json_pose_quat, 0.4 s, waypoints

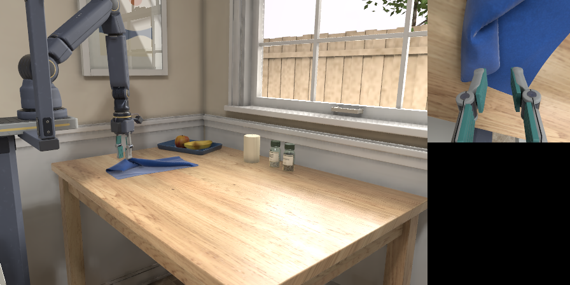R 401 92 68, 1 -1 -100, 42 -91 1, 28. Camera -161 -1115 381, 62 76 -20, 77 -63 0
{"arm": {"position": [0.401, 0.092, 0.068], "rotation": [0.004, 0.977, 0.215, 0.002], "gripper": 0.028}}

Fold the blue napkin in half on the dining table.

{"arm": {"position": [0.400, 0.091, 0.019], "rotation": [0.000, 0.976, 0.216, -0.003]}}
